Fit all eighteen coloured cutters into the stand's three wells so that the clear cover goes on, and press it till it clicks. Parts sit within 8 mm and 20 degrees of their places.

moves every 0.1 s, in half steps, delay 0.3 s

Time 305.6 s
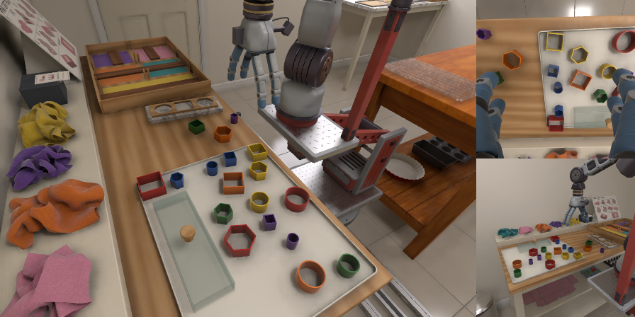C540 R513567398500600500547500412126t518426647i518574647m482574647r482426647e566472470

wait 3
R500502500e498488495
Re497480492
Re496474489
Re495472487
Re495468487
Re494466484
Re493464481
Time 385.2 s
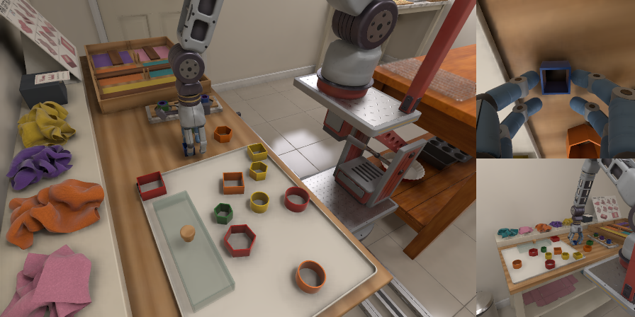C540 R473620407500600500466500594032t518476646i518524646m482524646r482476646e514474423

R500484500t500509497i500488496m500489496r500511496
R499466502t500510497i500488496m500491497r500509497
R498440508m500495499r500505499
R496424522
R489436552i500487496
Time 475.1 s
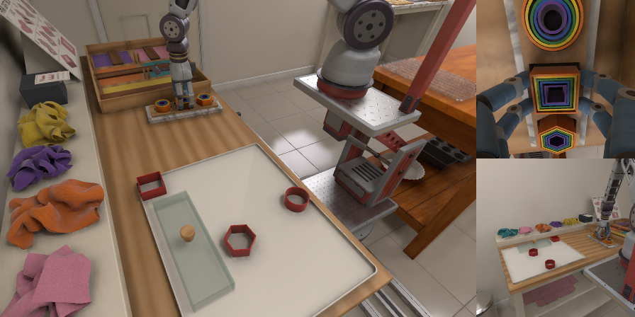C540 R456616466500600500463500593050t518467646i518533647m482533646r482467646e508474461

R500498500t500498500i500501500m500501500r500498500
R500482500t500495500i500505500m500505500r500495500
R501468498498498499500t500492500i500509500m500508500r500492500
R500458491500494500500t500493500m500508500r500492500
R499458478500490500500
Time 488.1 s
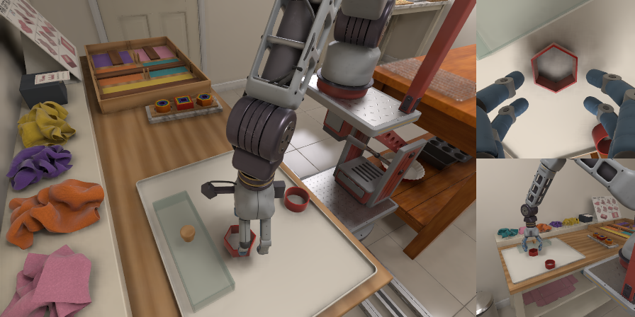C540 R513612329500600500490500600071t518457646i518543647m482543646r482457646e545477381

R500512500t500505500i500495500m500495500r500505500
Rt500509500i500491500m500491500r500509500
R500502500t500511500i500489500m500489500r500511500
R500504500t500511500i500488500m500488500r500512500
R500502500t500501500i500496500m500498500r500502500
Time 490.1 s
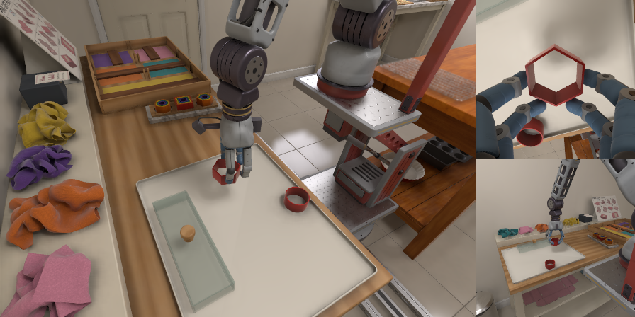C540 R503604371500600500481500598055t518465647i518536646m482520644r482480644e540462403

R471498628502492501500
R471500630502492501500
R470500631502494501500
R470502631503494499500
R471502630503492499500
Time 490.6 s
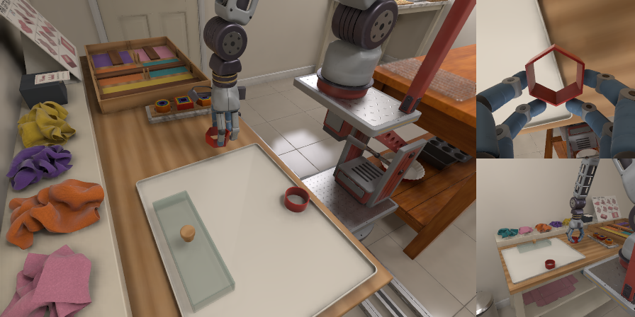C540 R496604405500600499475501597055t518465647i518536646m482520644r482480644e534457422

R471500628502492501500
R470500627502494501500
R468500626502494501500
R470502627502494501500
R471500623502494501500
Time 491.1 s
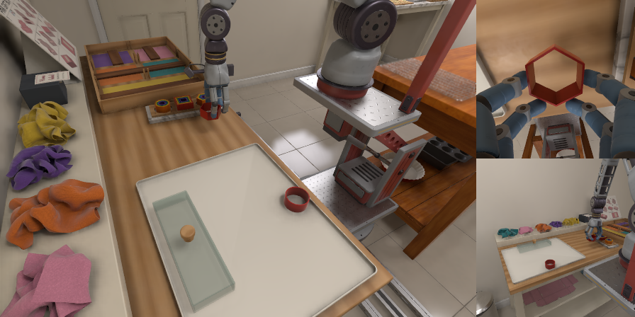C540 R488604439500600499469501595055t518465647i518536646m482520644r482480644e528456443

R475502605501494498500
R482502582
R489510548502498501500
R495516520
R498514504
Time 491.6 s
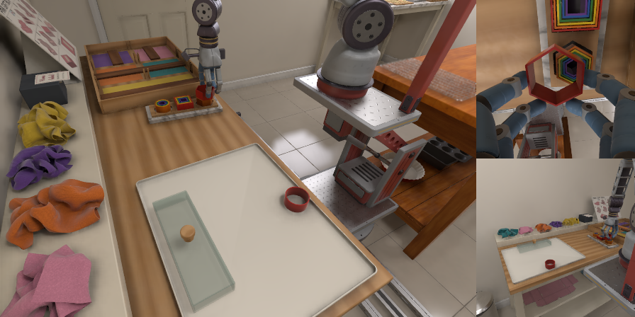C540 R481604468500600499465501593055t518465647i518536646m482520644r482480644e525458462

hold
hold
hold
R497502501500498500500
R496508500500496500500
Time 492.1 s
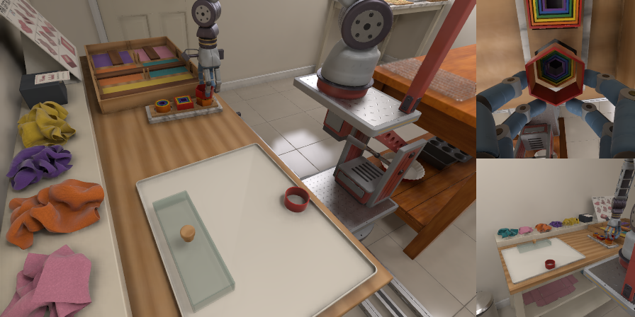C540 R480607475500600500464500593055t518465647i518536646m482520644r482480644e523460466

R496512500
R498512499
hold
hold
hold
R500510500
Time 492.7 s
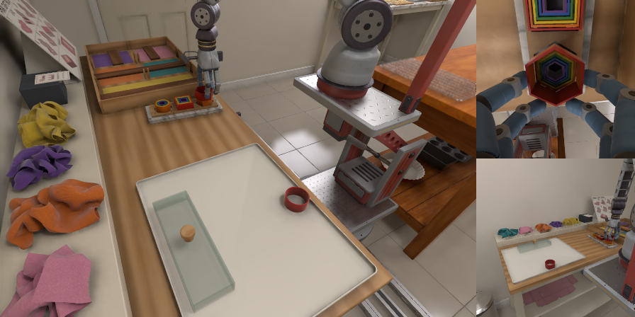C540 R479609475500600500462500593055t518465647i518536646m482520644r482480644e521462466

R500520500
R500522500
R501516498500502500500
hold
R500504500
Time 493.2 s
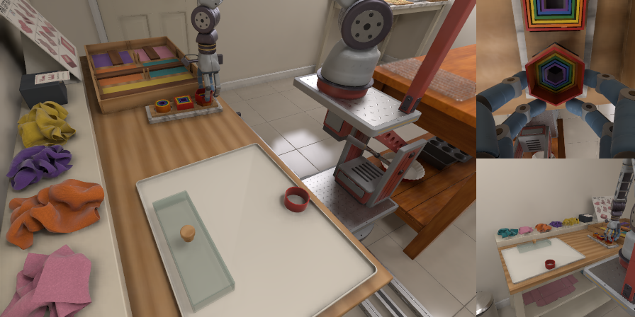C540 R479612475500600500462500593055t518465647i518536646m482520644r482480644e519463467

hold
hold
R502500501
hold
R501506503
R502510501
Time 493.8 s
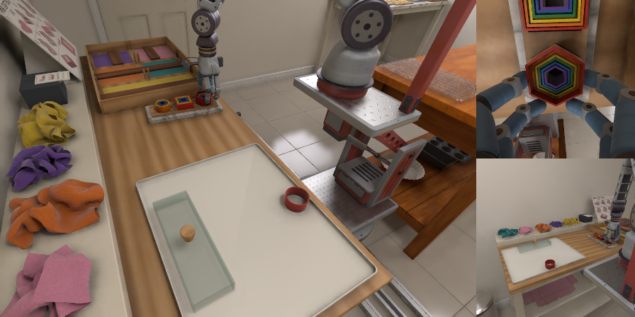C540 R479613474500600500463500593055t518465647i518536646m482520644r482480644e518465467

R502508501
hold
R500500500
hold
R500502500t500509498i500487498
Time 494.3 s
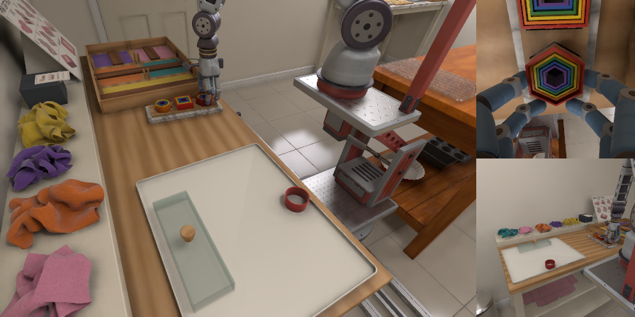C540 R480615475500600500463500593055t518465647i518536647m482520644r482480644e517466467

R500506500t500503500i500496500
R500510500t500499500i500501500
R500508500m500501500r500499500
Rt500499500m500502500r500498500
Rt500499500i500501500
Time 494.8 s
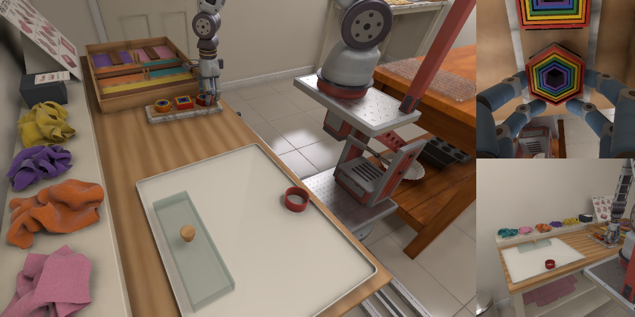C540 R480616475500600500463500593056t518464647i518537647m482520644r482480644e517466467

Rt500497500i500503500m500504500r500496500
R500498500t500494500i500507500m500510502r500490502
Rt500492500i500508500m500518502r500482502
R500496500t500495500i500505500m500517502r500483502
R500494500t500502500i500498500m500509501r500491501
R500480500t500500499i500501500m500506501r500494501
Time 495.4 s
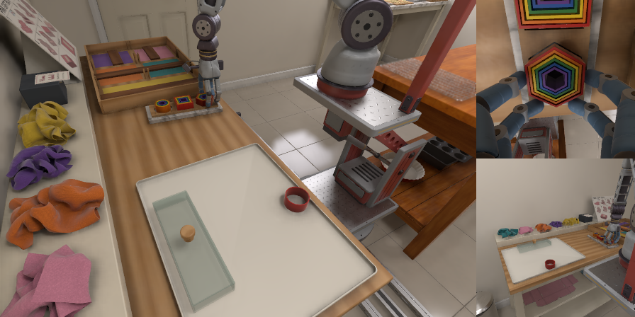C540 R480616475500600500463500593064t518460647i518540647m482524644r482476644e516467468

R501466498i500501500m500504501r500496501
R505460489t500499500i500501500m500504500r500496500
R513466477i500499500
R531478448
R548492421
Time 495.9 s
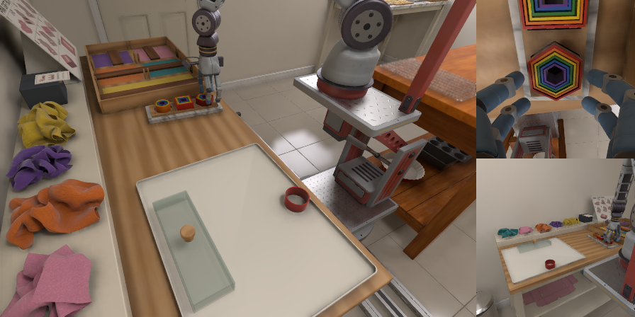C540 R480612475500600500463500593072t518456646i518545647m482541647r482459647e519464467

R561500398
R568500388
R568502382
R567502384
R567502384498502499500
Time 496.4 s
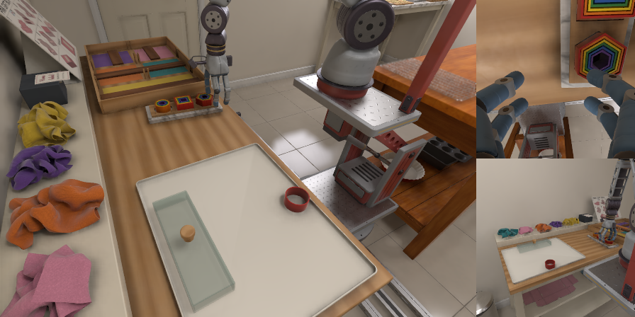C540 R487607462500600500463500593072t518456647i518544647m482544647r482456647e525457456

R569498384
R570498383
R571498381
R569500380
R569500380
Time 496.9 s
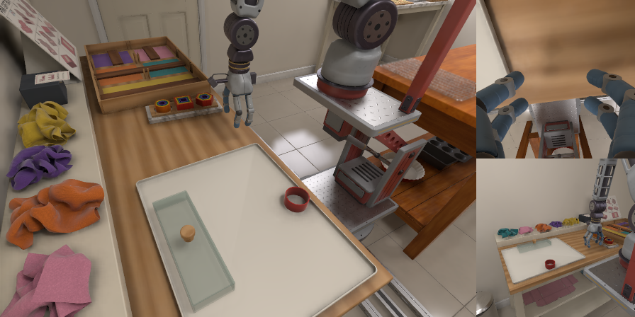C540 R507608428500600500464499593072t518456647i518544647m482544646r482456646e532454435

R571500381
R571500381498502499500
R568500382
R568500382
R567498384
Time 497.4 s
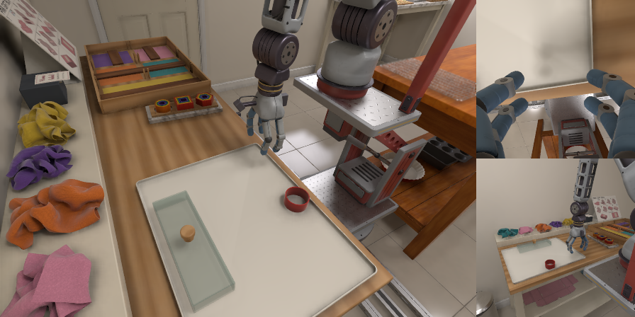C540 R524607400500600501464499593072t518456647i518544647m482544646r482456646e545453413

R563500393
R548504416
R530508445
R513506473
hold
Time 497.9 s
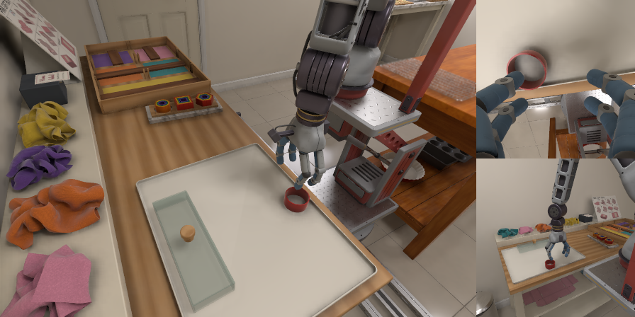C540 R544607367499600500464499593072t518456647i518544647m482544646r482456646e560456396

hold
hold
R500516500
R500532500
R500544500
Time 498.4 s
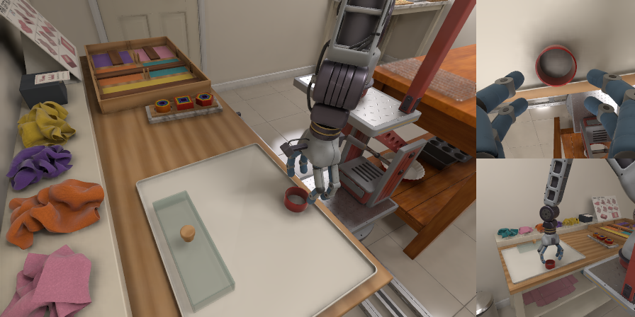C540 R548608360500600500464500593072t518456647i518544647m482544646r482456646e563458392

R499544502
R497536501
R499522502t500502500i500499500m500498500r500502500
R500510500t500505500i500495500m500495500r500505500
R500504500t500508500i500492500m500491500r500509500
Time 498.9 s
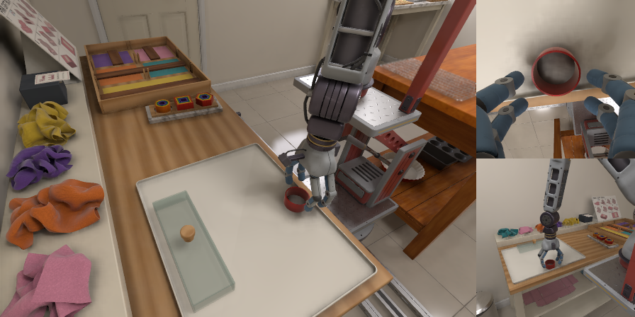C540 R548616360500600500464500593072t518456647i518544647m482544646r482456646e560464386

R500502500t500510500i500489500m500489500r500511500
R500502500t500511500i500488500m500488500r500512500
Rt500501500i500498500m500499500r500501500
R500498500t500504499i500492499m500497499r500503499
R500484500t500508498i500487497m500493498r500507498
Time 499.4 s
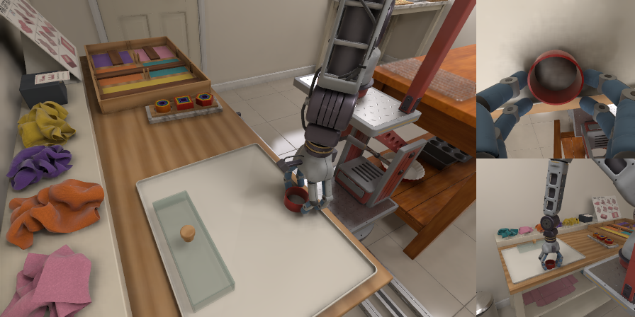C540 R548620360500600500464500593058t518463647i518538647m482536647r482464647e559466384

R500466500t500510498i500485497m500490498r500510498
R493440506t500513498i500483497m500490498r500510498
R482428516
R460440539
R439466560
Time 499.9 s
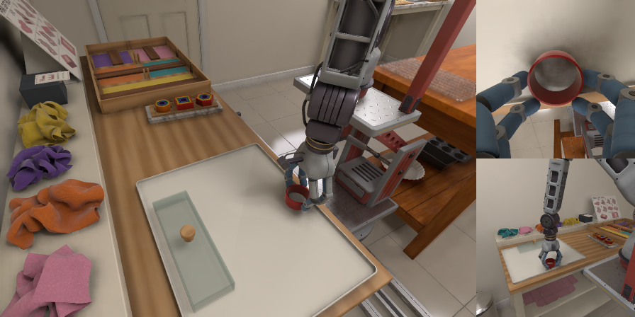C540 R548617360500600500464500593056t518464647i518536647m482528645r482472645e560463387

R420486577
R410496584
R406502589
R408500589502500501500
R406498589
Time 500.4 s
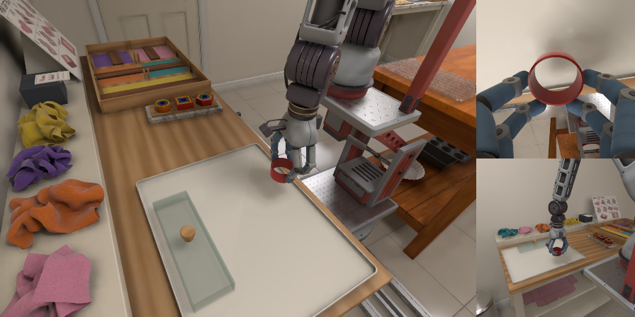C540 R535604372500600499465501593055t518465647i518537647m482520644r482480644e556454402

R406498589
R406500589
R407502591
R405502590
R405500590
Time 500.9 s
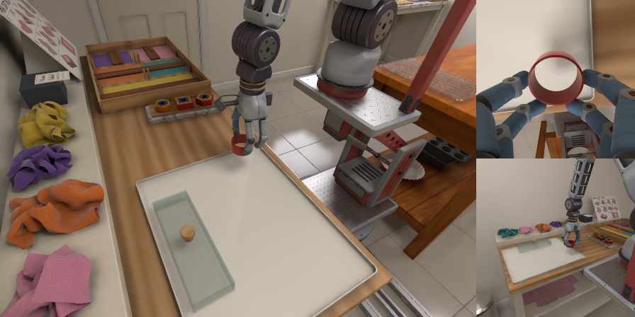C540 R513604393500600499465501593055t518465647i518537647m482520644r482480644e541454417

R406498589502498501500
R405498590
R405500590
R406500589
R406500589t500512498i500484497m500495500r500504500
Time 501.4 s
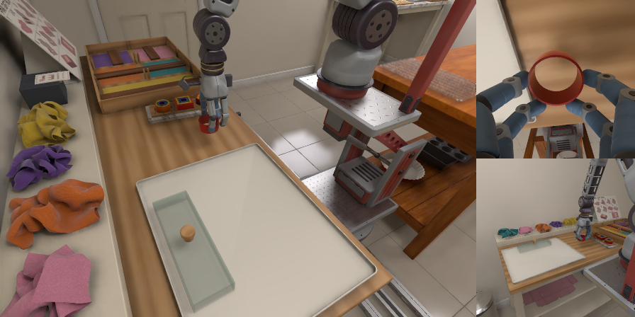C540 R486604419501600500464501593055t518465647i518537647m482520644r482480644e528457433

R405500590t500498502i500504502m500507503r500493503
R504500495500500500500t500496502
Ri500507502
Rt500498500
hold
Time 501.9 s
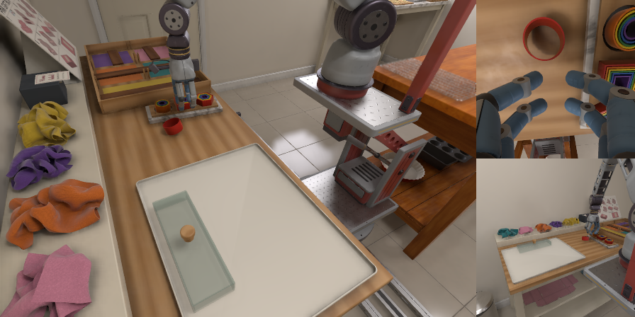C540 R461603443501600500464500593026t518478645i518520644m482519645r482481645e517465447

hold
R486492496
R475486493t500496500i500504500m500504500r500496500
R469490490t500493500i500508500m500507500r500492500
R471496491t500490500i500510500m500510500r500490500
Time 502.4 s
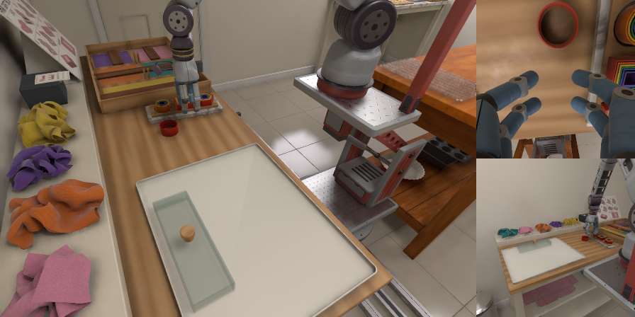C540 R466603438500600500464500593037t518473647i518527646m482527647r482473647e519463444

R481500493t500489500i500511500m500511500r500489500
R493500497t500489500i500512500m500512500r500488500
Rt500489500i500512500m500512500r500488500
Rt500489500i500512500m500512500r500488500
Rt500489500i500512500m500512500r500488500
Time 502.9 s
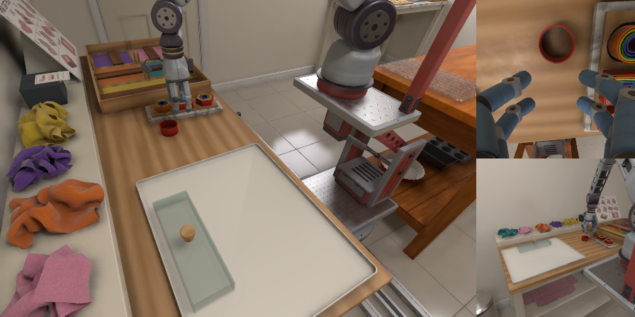C540 R460601436501600500464500593054t518465647i518535646m482534647r482465647e517464443

Rt500489500i500512500m500512500r500488500
Rt500491500i500510500m500510500r500490500
Rt500494500
hold
hold
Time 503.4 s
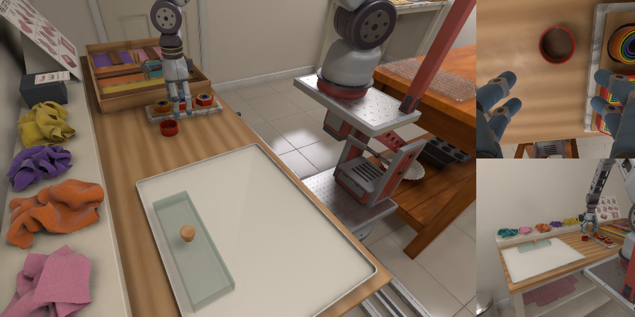C540 R459601435501600500464500593093t518445647i518554647m482554647r482446647e517465443

R504500502
R519500507
R542500513
R579498524
R608498533
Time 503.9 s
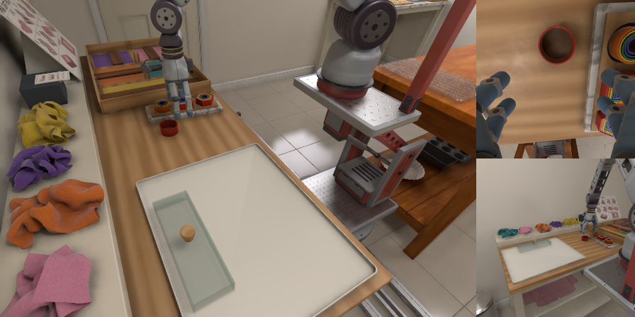C540 R460601436501600500464500593105t519440647i518560647m482560647r482440647e517464443

R627500539
R632502539
R632500539
R624498536
R596498527
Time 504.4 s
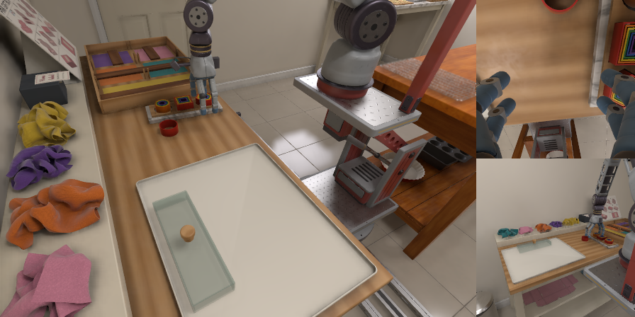C540 R482601442500600500464500593105t519440647i518560647m482560647r482440647e527456447

R560500517
R527502508
R510500502
hold
hold
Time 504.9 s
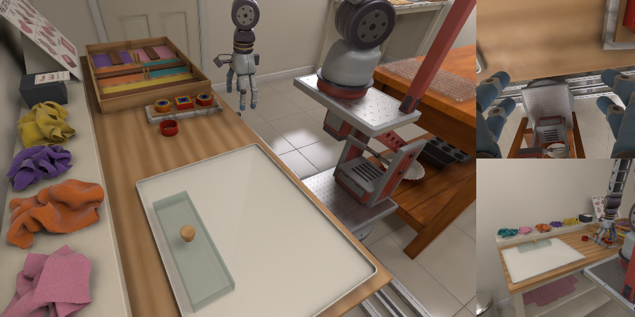C540 R508601450500600499464500593105t519440647i518560647m482560647r482440647e538448451

R493500515
R489500533
R494500557
R501500573
R509500566
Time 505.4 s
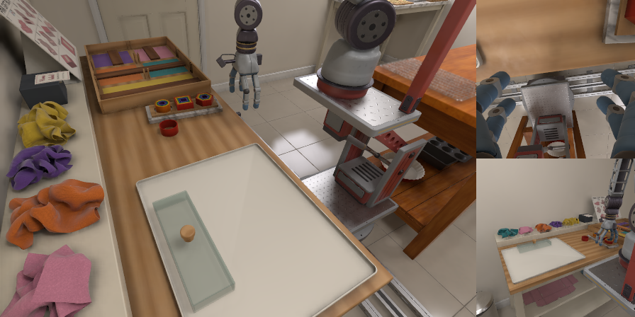C540 R510601451500600500464500593105t519440647i518560647m482560647r482440647e538448452

R513500543
R509500519502500501500
hold
hold
hold
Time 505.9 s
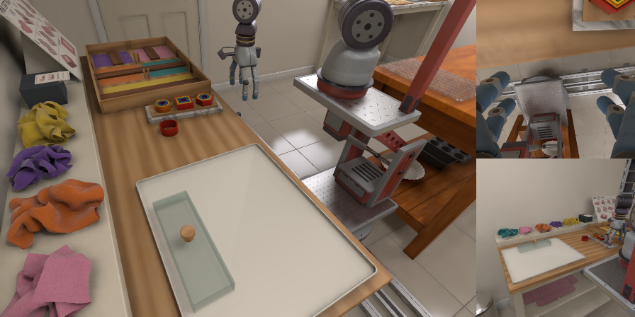C540 R510601466500600499464501593105t519440647i518560647m482560647r482440647e539448462

R504500520
R510500540
R521500569
R528502586
R528500577
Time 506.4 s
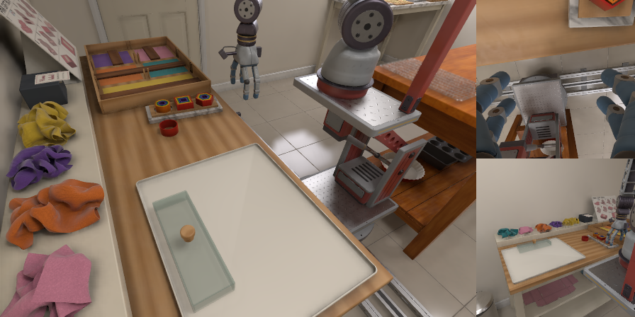C540 R511601468500600500463500593105t519440647i518560647m482560647r482440647e539448463

R520500551
R512500526
hold
R500500500
hold
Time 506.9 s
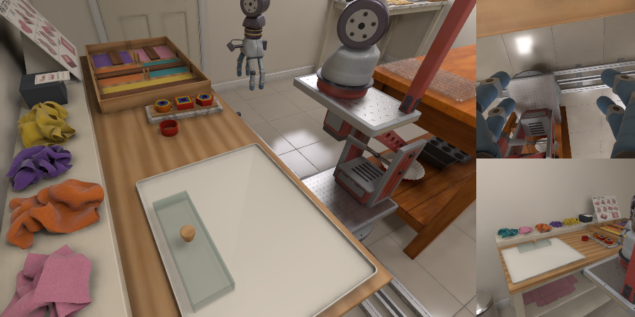C540 R517601486500600499464500593105t519440647i518560647m482560647r482440647e543448474

hold
hold
R509500518
R523500541
R544500571
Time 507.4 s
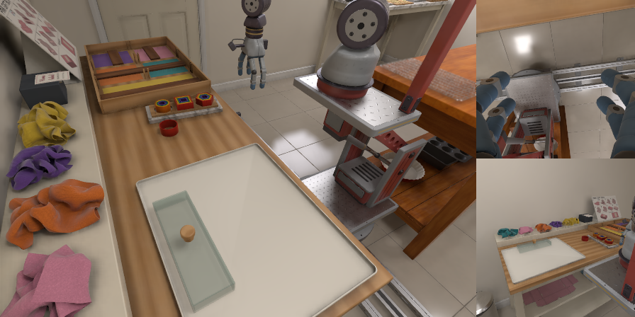C540 R518601487500600500464500593105t519440647i518560647m482560647r482440647e543448475

R558500589
R554500578
R540500552
R522500524
hold
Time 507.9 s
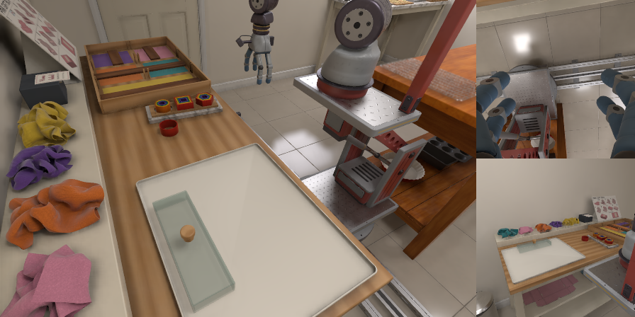C540 R526601500500600500464500593105t519440647i518560647m482560647r482440647e549448484

hold
hold
R486500487
R470498470
R451500440
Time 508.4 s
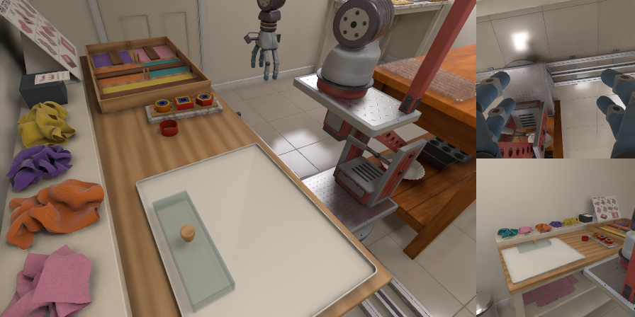C540 R531601507500600500464500593105t519440647i518560647m482560647r482440647e552448488

R439500412
R436500391
R443498381
R453498372
R464498369
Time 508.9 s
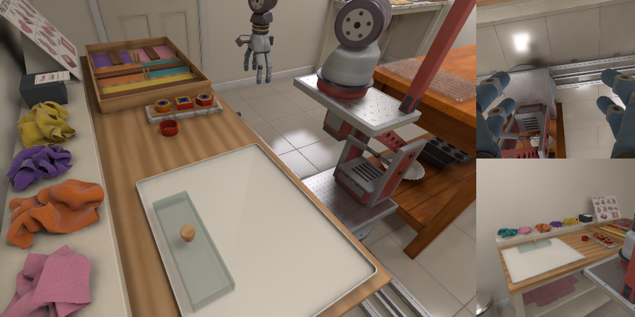C540 R522601495500600500464500593105t519440647i518560647m482560647r482440647e546448480

R474500367
R481500365
R493500364
R502500362
R511500364
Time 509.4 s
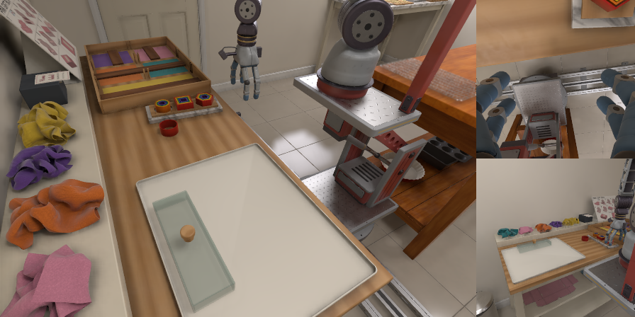C540 R511601462500600501464499593105t519440647i518560647m482560647r482440647e539448459

R519500365
R527500367
R532500369
R542500372
R549500371
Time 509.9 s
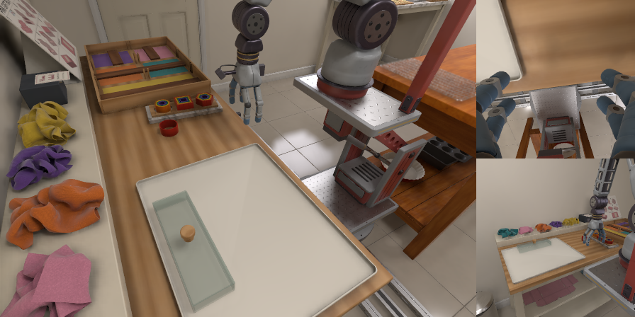C540 R512601427500600501464499593105t519440647i518560647m482560647r482440647e540449436

R558500375
R563500379
R574500384
R578500389
R584500400
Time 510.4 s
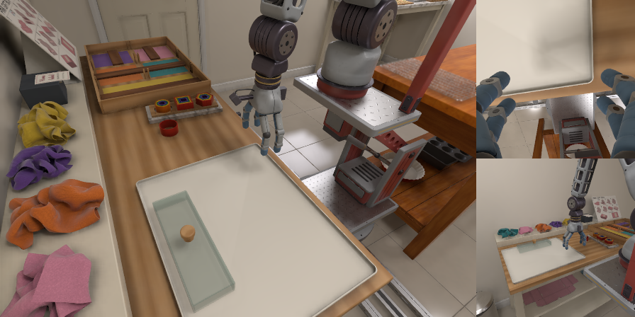C540 R523601393500600501463499593105t519440647i518560647m482560647r482440647e549450416

R585502416
R570500440
R547500465
R523500484
hold
